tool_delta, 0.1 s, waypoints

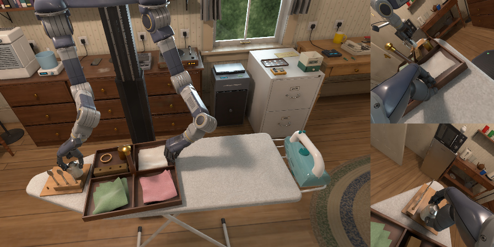R -486 690 582, 2 99 -14, -98 0 -18, 33, tips 15 23 124, 23 71 125, 6 72 125, -10 43 56, -22 42 51. L -87 743 673, -14 99 -1, 99 14 7, 1, tips 15 -40 124, 21 -55 126, 4 -55 125, -13 -54 122, -28 -51 108. Base. Camera 1649, -3 64 77, 100 5 0

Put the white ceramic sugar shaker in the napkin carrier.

R477475477501500490485t501516497i499494499m500491498r500500500l500500500 L500500500501500499501t501481492i500515494m501504499r500501500l500500500 B500500500
